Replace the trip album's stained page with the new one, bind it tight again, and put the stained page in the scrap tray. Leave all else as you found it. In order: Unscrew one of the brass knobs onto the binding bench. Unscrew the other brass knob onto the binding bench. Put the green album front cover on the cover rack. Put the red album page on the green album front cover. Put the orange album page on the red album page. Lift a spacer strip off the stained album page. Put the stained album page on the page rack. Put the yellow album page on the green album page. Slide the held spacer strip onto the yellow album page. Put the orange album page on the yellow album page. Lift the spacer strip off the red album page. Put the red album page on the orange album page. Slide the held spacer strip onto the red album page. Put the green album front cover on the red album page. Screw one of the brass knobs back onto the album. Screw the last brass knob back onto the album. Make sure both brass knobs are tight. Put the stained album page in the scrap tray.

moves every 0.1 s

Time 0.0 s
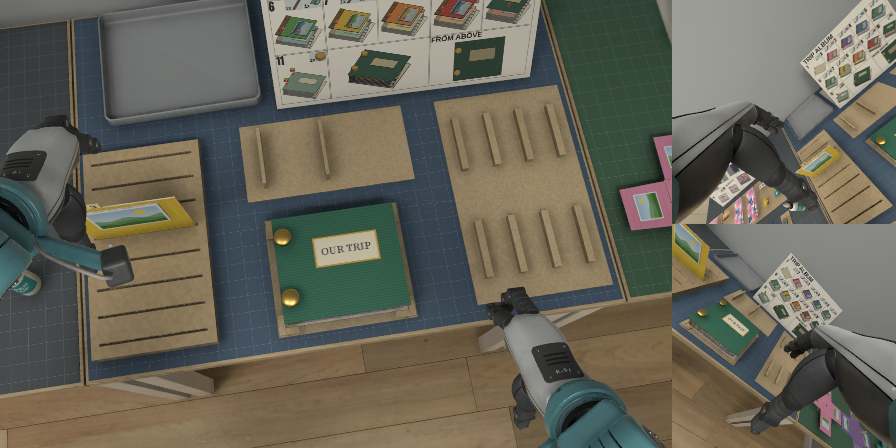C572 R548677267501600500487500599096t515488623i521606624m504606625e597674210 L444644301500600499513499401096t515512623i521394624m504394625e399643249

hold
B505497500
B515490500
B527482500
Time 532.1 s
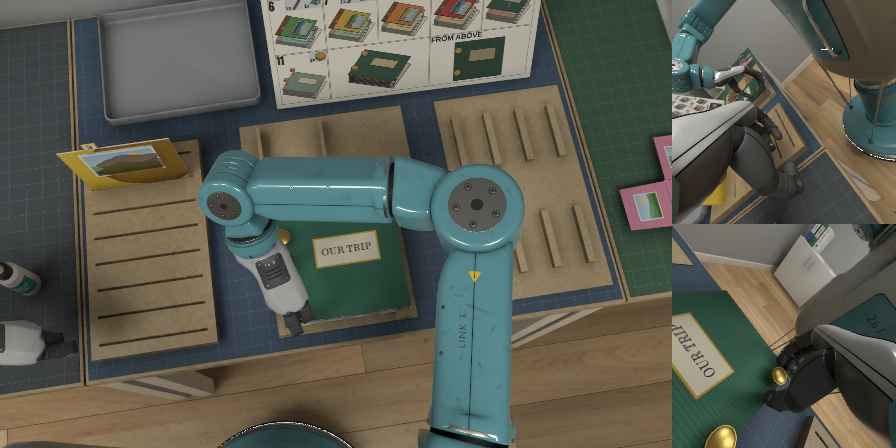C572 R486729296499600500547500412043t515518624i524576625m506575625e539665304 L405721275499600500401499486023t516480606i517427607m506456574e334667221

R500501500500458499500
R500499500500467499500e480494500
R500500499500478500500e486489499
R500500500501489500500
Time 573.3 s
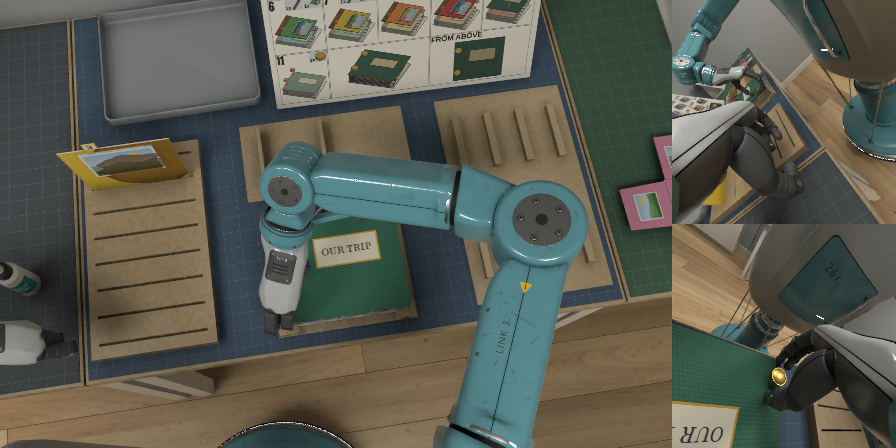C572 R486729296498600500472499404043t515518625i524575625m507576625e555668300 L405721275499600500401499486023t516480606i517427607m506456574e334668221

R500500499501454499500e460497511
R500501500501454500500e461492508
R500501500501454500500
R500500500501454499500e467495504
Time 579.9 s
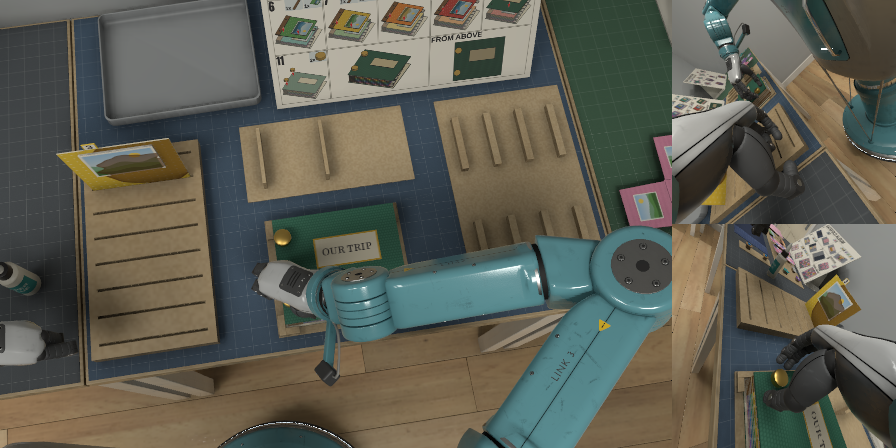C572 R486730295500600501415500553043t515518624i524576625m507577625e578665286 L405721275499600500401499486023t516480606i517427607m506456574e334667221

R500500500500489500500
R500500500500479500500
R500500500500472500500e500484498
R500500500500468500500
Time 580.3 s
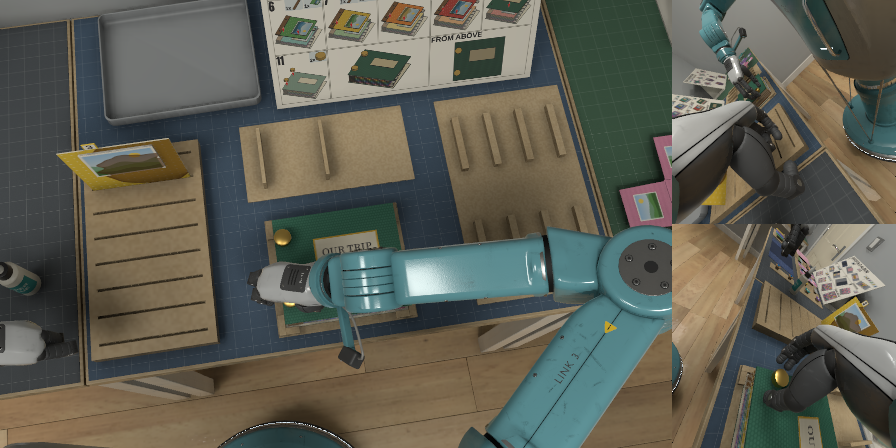C572 R486730295500600501403500522043t515518624i524576625m506576625e579661285 L405720275499600500401499486023t516480606i517427607m506456574e334667221

R500499501500466500500
R500500501500466500500e494507506
R500499501500466500500e494520508
R500500500500462500500
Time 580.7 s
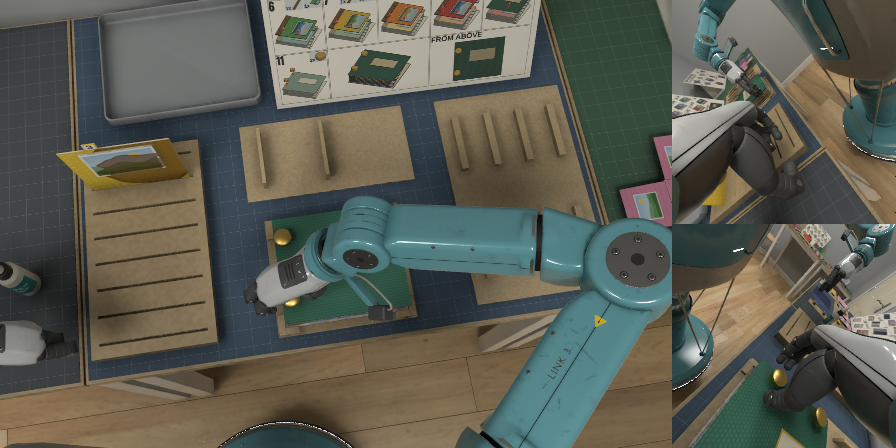C572 R486730295500600501404500473043t515518624i524576625m506576625e576662288 L405721275499600500401499486023t516480606i517427607m506456574e334667221

R499499500500456500500
R499499499500454500500
R500500499500454500500e467507520
R500500500500454500500
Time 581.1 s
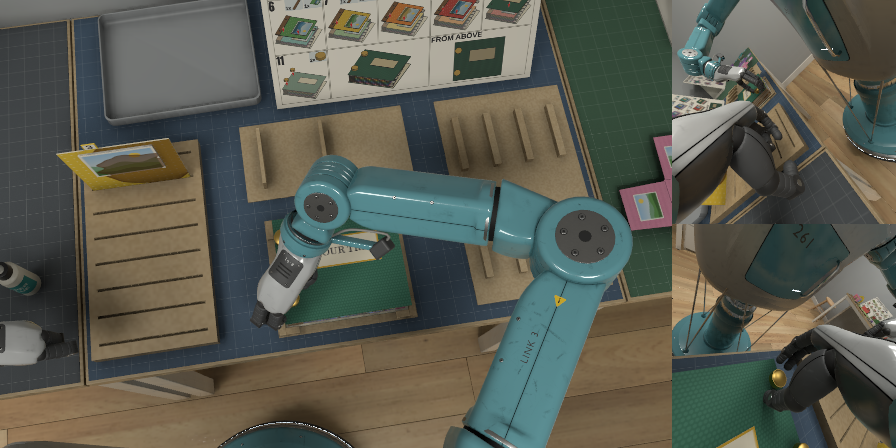C572 R486729295499600500441500419043t515518624i524576625m506576625e565668295 L405721275499600500401499486023t516480606i517427607m506456574e334667221

R499499501500453500500e461502518
R499500500500454500500
R499500500501454499500e460498512
R500501500501454499500e460492510
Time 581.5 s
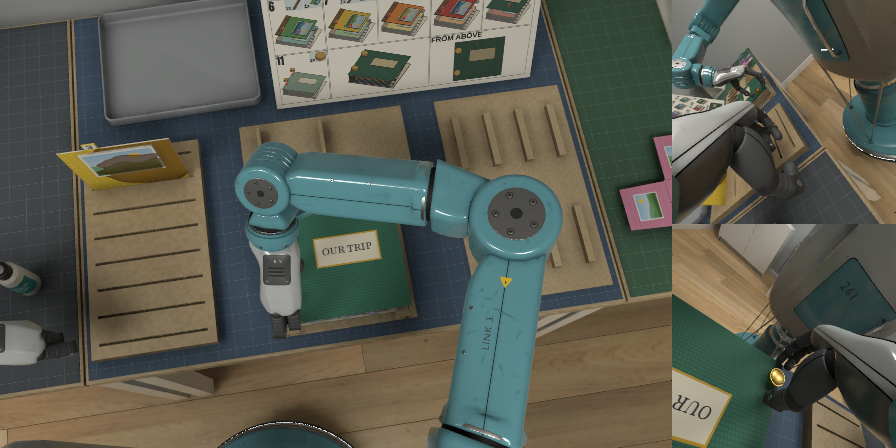C572 R485729295499600500506500400043t515518624i524576625m506576625e549669302 L405720275499600500401499486023t516480606i517427607m506456574e334667221

R500500500501454499500
R500500500501454500500e466494505
R499499501501455500500
R499500500501462499500e475489501
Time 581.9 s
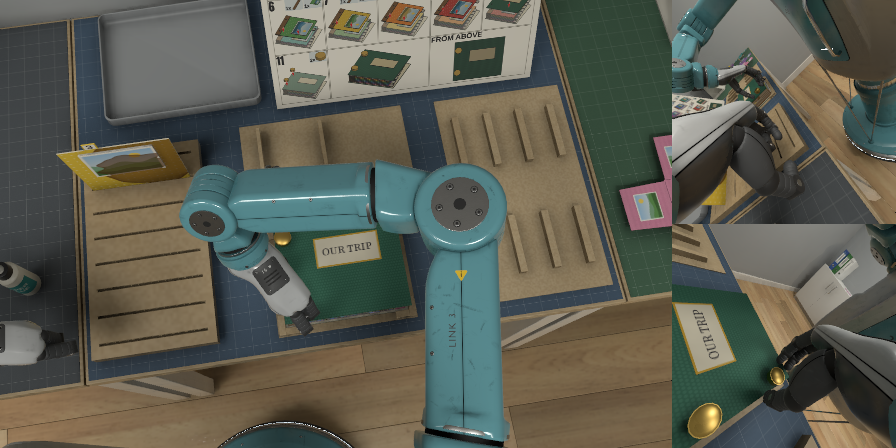C572 R485729295499600500566500425043t515518624i524576625m506576625e535666304 L405720275499600500401499486023t516480606i517427607m506456574e334667221

R499500499500471499500e481485500
R500500500500483500500
R500500500
hold
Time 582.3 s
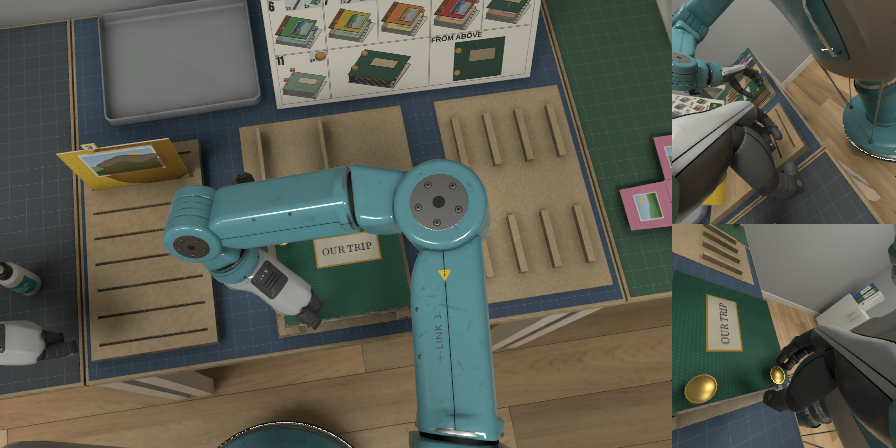C572 R485729295500600500580500440043t515518624i524576625m506576625e530662304 L405720275499600500401499486023t516480606i517427607m506456574e334667221

hold
Rt500502500i500498500m500499500
Rt500505500i500495500m500495500
hold
Rt500504500i500495500m500495500
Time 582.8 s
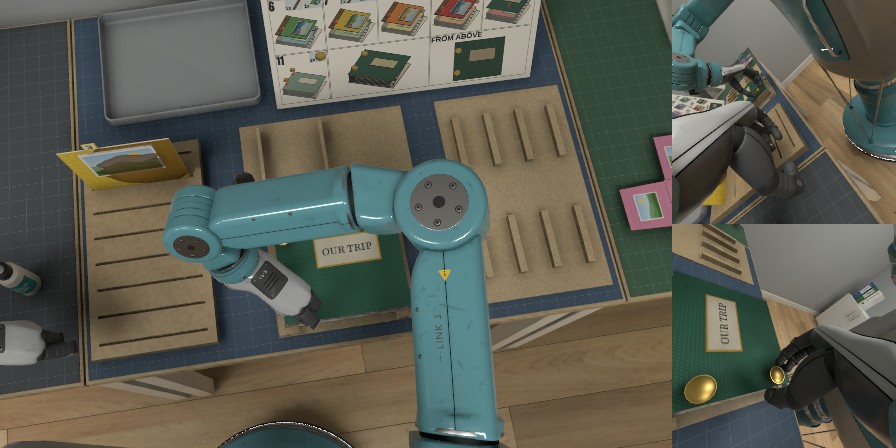C572 R485729295500600500580500440035t515522624i524571625m506572625e530662304 L405720275499600500401499486023t516480606i517427607m506456574e334667221

Rt500504500i500495500m500495500
Rt500504500i500495500m500495500
Rt500504500i500495500m500495500
Rt500504500i500495500m500495500
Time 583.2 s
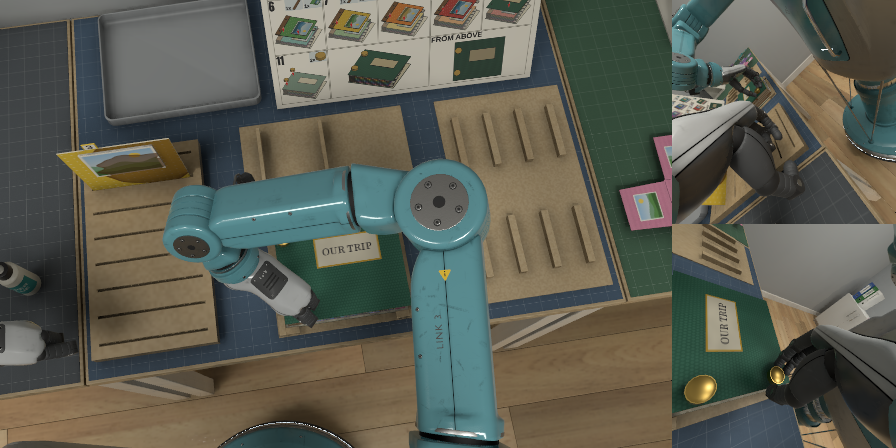C572 R485729295500600500580500440025t515526624i524566625m506566625e530662304 L405721275499600500401499486023t516480606i517427607m506456574e334667221

Rt500504500i500495500m500495500
Rt500504500i500500499m500495500
Rt500504500i500501500m500495500
Rt500504500m500495500
Rt500503499i499497500m500499499
Rt501512496i499492498m500494497
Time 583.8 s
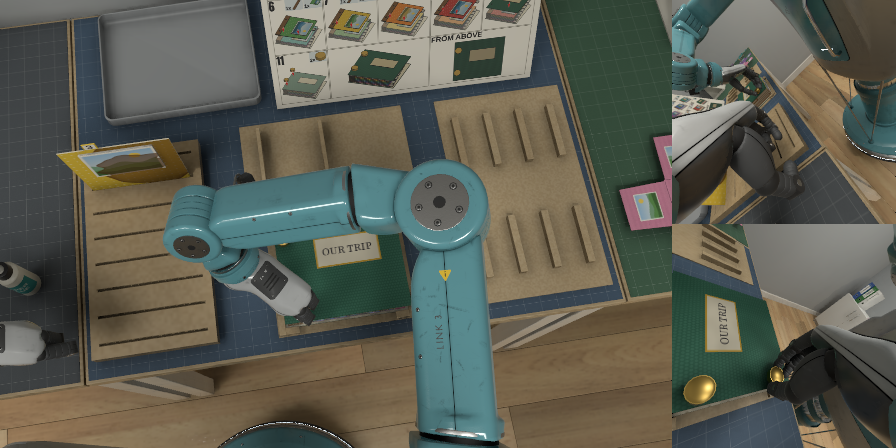C572 R485729295500600500580500440017t515530624i524565626m506561626e530662304 L405720275499600500401499486023t516480606i517427607m506456574e334667221

Rt502521492i498488496m499490494
Rt502523491i498488496m499488494
Rt502516495i499492497m500492496
Rt502515495m500493497
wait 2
R500499501500509500500
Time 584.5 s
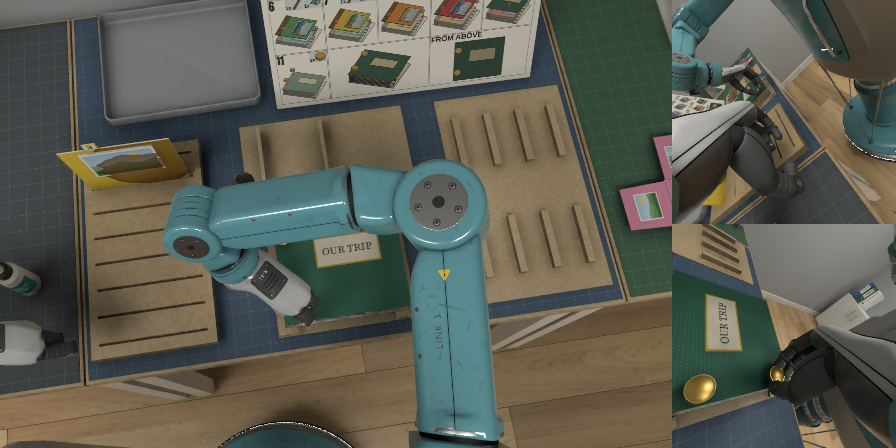C572 R485729295500600500580500440015t515532624i524564625m506560624e530662304 L405720275499600500401499486023t516480606i517427607m506456574e334667221

R500500501500520500500e509499500
R501500501500532500500
R501500500500541500500t503517495i498491498m500492497
R501500500500546500500t504519493i498490497m500491496e531502497
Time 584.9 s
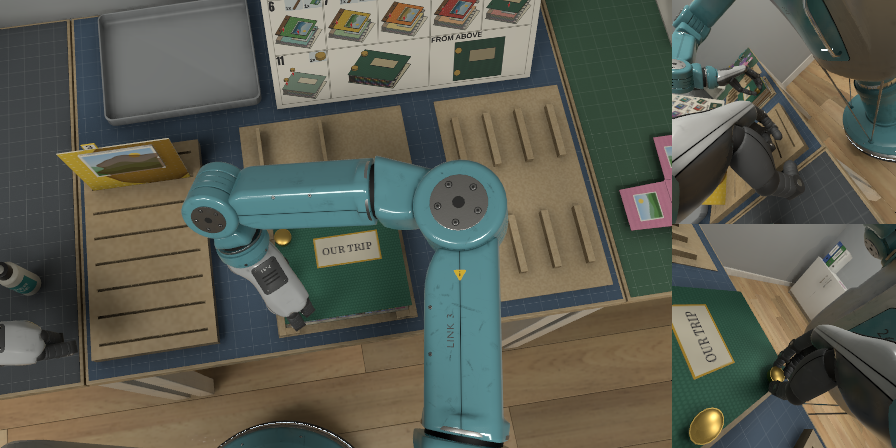C572 R485729295499600500548500412014t514532624i524563625m506560624e536663304 L405721275499600500401499486023t516480606i517427607m506456574e334668221

R501499500500547500500t504522492i498489497m500490496
R501500499500547500500t504523491e537500492
R501500499499546501500i498489496
R502500499499546501500e540498487
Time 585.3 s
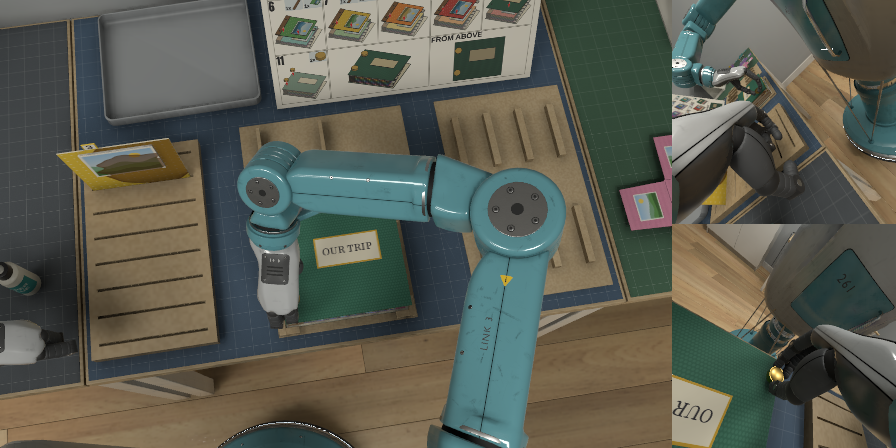C572 R485729296499600501482501402014t514532624i524563625m506559624e551663301 L405720275499600500401499486023t516480606i517427607m506456574e334667221

R502500498499546500500
R501500498499547500500e539494483
R501500497500547501500t506524491i498490497
R501500497500546501500e532487480
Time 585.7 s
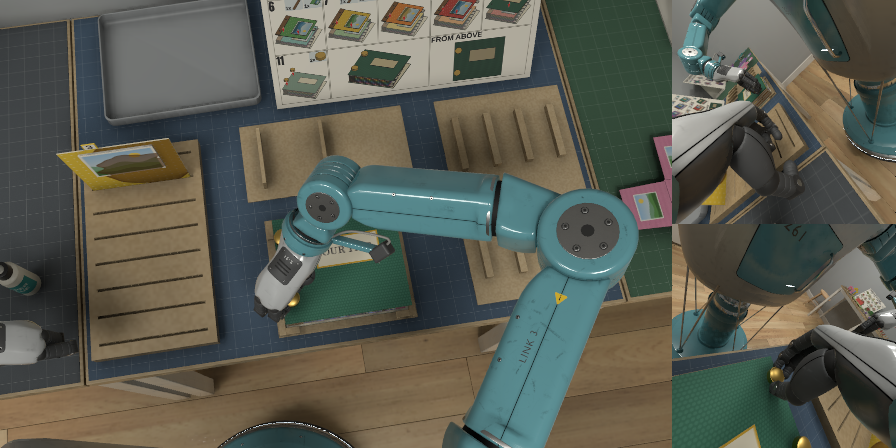C572 R486729296499600501424500435014t513532624i524562625m506558624e567661294 L405721275499600500401499486023t516480606i517427607m506456574e334668221

R501500496499545500500
R501500496499540500500
R500500496499533501500
R500501495499530501500
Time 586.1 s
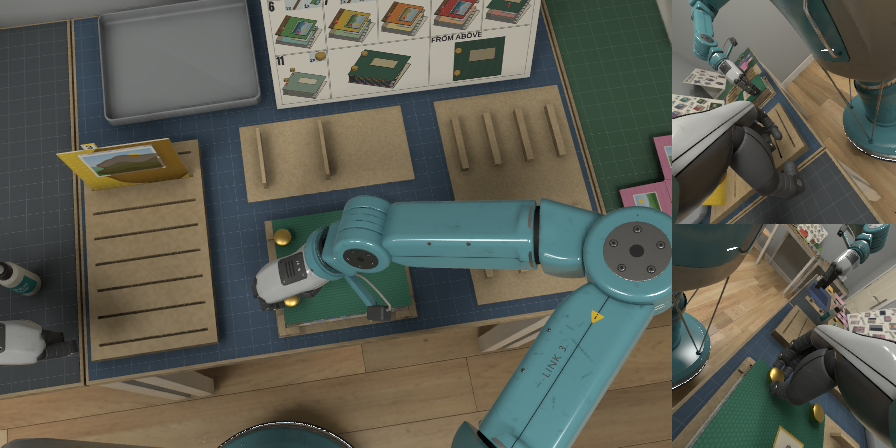C572 R486729296500600501401500488014t513532624i524562625m506558624e574653288 L405721275499600500401499486023t516480606i517427607m506456574e334668221

R500501494499529500500e506497494
R499501494499529500500e511518496 Le500497500
R499501495499530500500e512531497
R499500494500528501500t509524491 Le501493500
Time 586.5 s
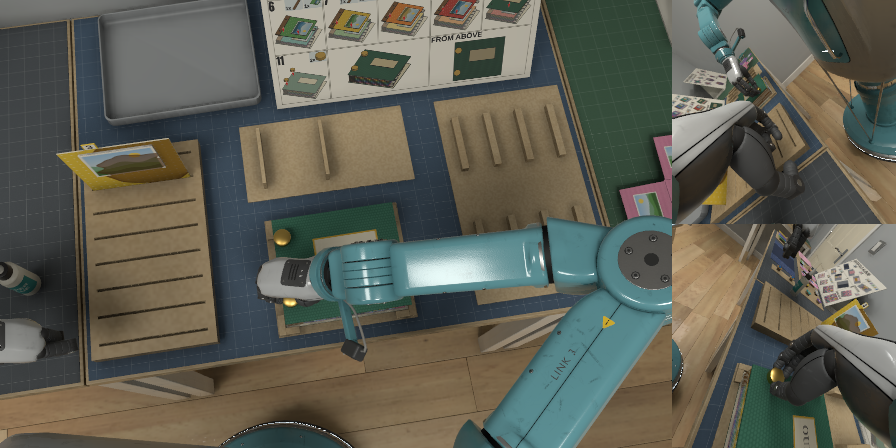C572 R487729296500600501405500531014t512532624i523562625m506559625e578658286 L405720276499600500401499486023t516480606i517427607m506456574e334666221

R498501495500525501500
R498501497499516500500
hold
hold
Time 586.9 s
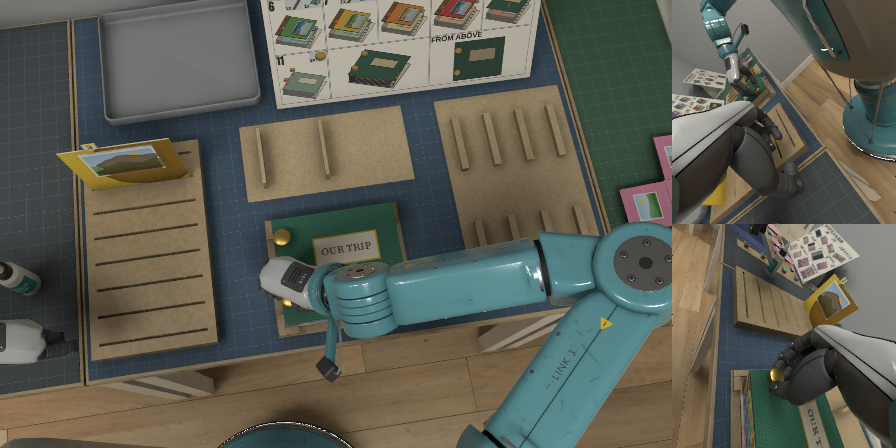C572 R487729296500600501415499553014t514532624i523562625m506559625e578662286 L405721275499600500401499486023t516480606i517427607m506456574e334667221

hold
hold
Rt505515495i499494498m500494497
R497501494500498500500t501503500i500499500m500499500
R498501494500490500500t500499500i500501500m500501500
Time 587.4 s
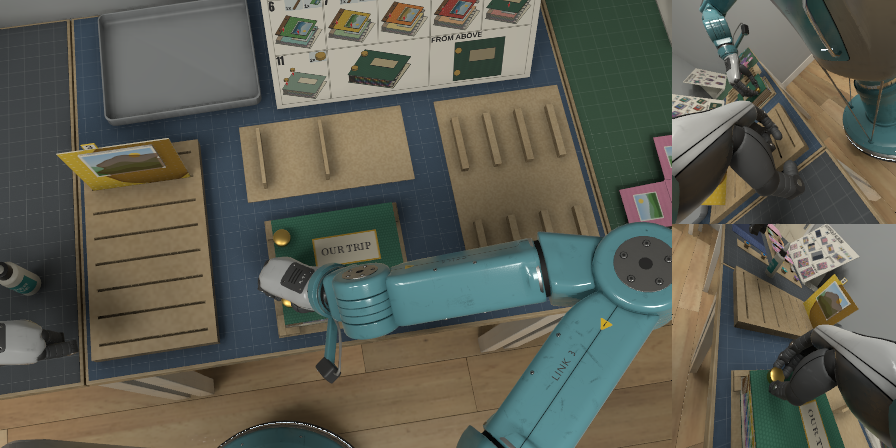C572 R486729296500600502415499553015t514531624i524563625m506560625e578662286 L405721275499600500401499486023t516480606i517427607m506456574e334667221

R499501494499481500500t500499500i500502500m500501500
R499501496499473500500t502499500i500502500m500501500e499483498
R500501497499469500500t501498500i500503500m500501499
R500500499500468500500t502493500i500507500m500507499
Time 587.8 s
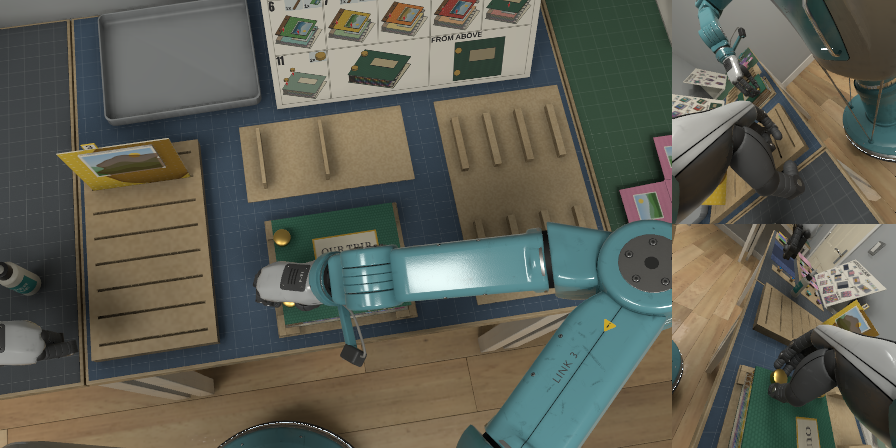C572 R486729295500600501402500520021t513528624i524565625m506564626e577656286 L405720275499600500401499486023t516480606i517427607m506456574e334667221

R500500500500468500500t502487500i500511500m500514499e494503505
R500500501500468500500t501490500i500508500m500514499e497522507
R500501500500465500500t500495500m500507500e493528510
R499500500500459500500m500500501
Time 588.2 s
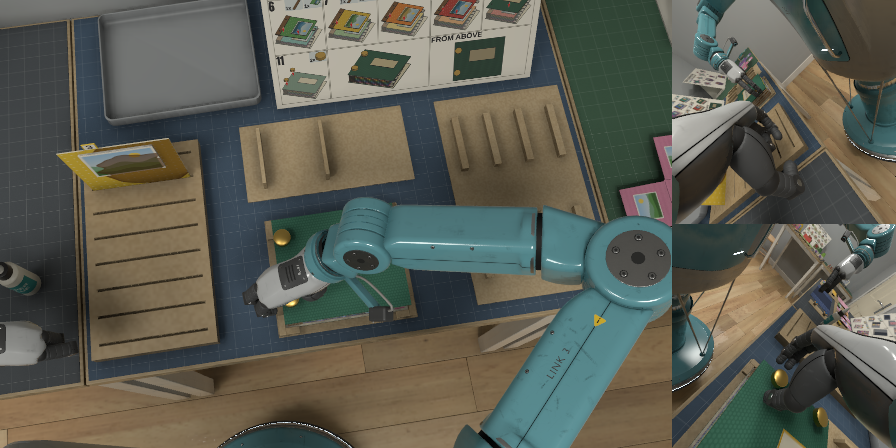C572 R486730295500600501404500473044t515518624i524575625m506578624e575662289 L405721275499600500401499486023t516480606i517427607m506456574e334668221

R499499500500455500500
R499500500500454500500
R499500501500454500500e465506519
R500500500500454500500
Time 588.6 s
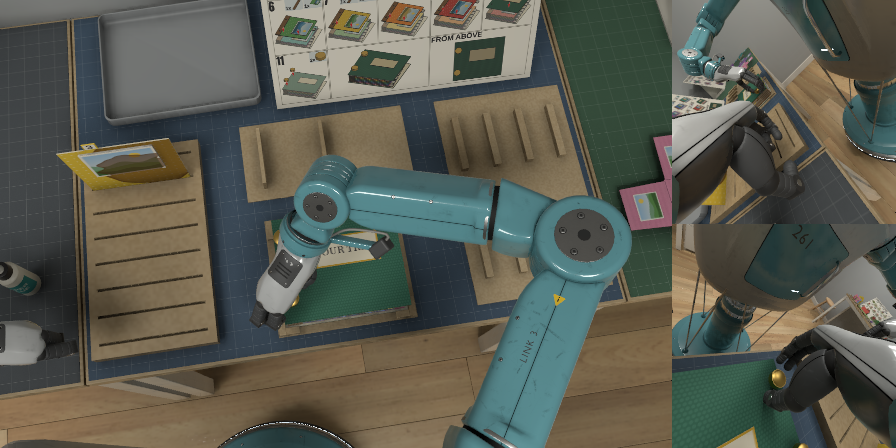C572 R486729295499600500441500419043t515518624i524575625m506576626e563667296 L405720275499600500401499486023t516480606i517427607m506456574e334667221

R500500500500454500500e461501516
R499501500500454499500
R499501501501454499500e460498512
R500500500501454500500e462492509
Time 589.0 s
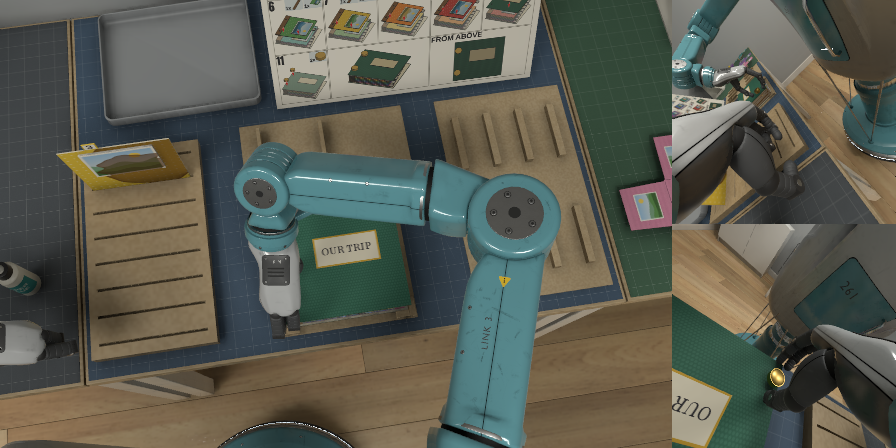C572 R485729295499600499505499400043t515518624i524575625m506576626e547668303 L405721275499600500401499486023t516480606i517427607m506456574e334667221

R500500500501454500500
R499500500501454500500e467493503
R499501499501458499500
R500500499501466499500e478489500
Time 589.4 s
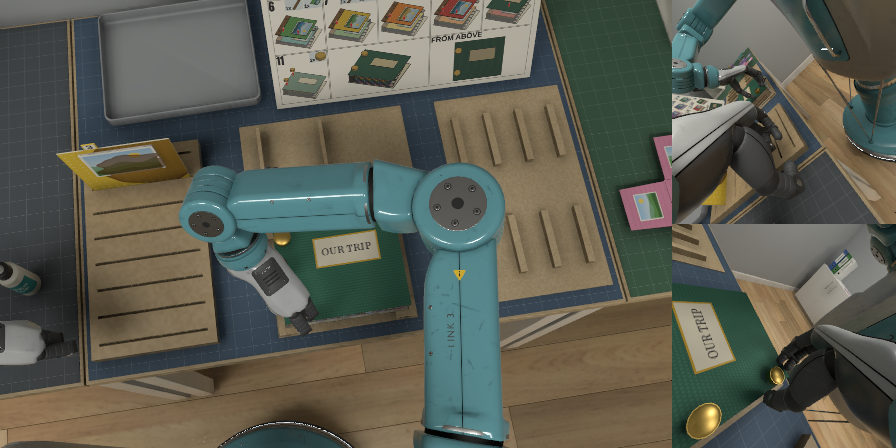C572 R485729295499600499566500425043t515518624i524575625m506576626e533665304 L405720275499600500401499486023t516480606i517427607m506456574e334667221

R500501500500477500500e485485500
R500500501500489500500
hold
hold
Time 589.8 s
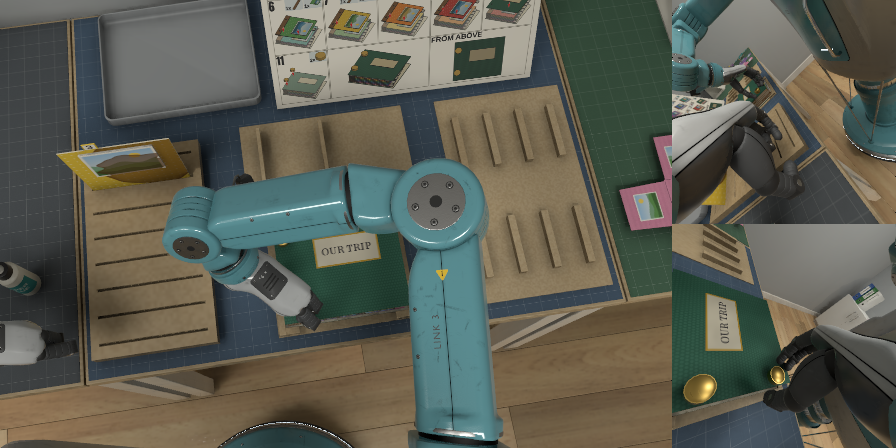C572 R485729295500600499580500440043t515518624i524575625m506576626e529661304 L405720275499600500401499486023t516480606i517427607m506456574e334667221

hold
hold
R501499501
R501499502
R501500502
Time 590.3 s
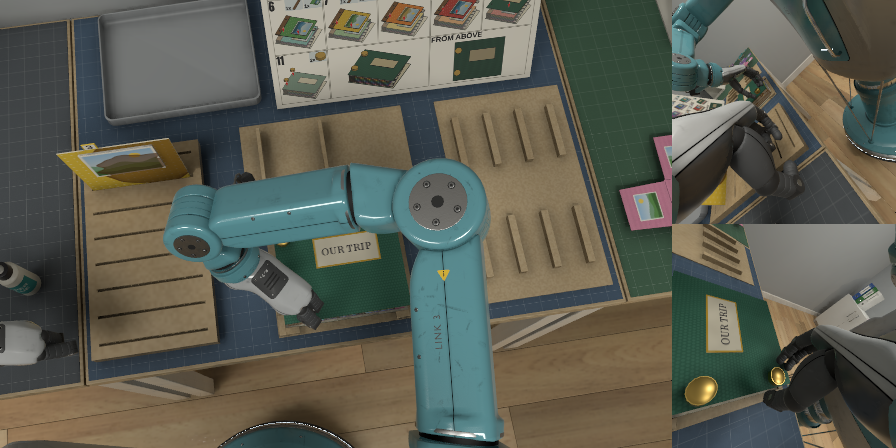C572 R485729295500600499580500440043t515518624i524575625m506576626e530661304 L405720275499600500401499486023t516480606i517427607m506456574e334667221

hold
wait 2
Rt500505500i500496500m500494500
hold
Rt500505500i500496500m500494500
